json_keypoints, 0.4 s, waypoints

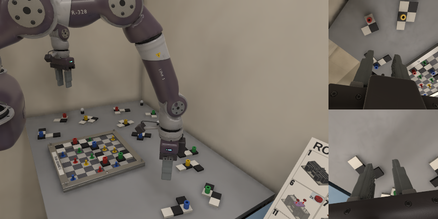R 481 -281 90, 0 0 -100, 59 81 1, 34. L 333 348 202, 0 0 -100, 57 -82 0, 36. Base. Camera 132 -739 533, 53 75 -39, 83 -55 7
{"right": {"points": [481.2, -281.1, 209.6, 465.5, -302.3, 89.5, 497.5, -258.8, 89.8]}, "left": {"points": [332.6, 347.7, 322.5, 349.1, 324.7, 202.5, 316.8, 370.7, 202.4]}, "base": [0.0, 0.0, 0.000]}

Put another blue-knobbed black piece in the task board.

{"right": {"points": [498.8, -353.4, 192.4, 491.9, -379.2, 72.3, 505.4, -326.9, 72.5]}, "left": {"points": [332.6, 347.9, 322.4, 349.2, 324.9, 202.4, 316.9, 370.9, 202.4]}}
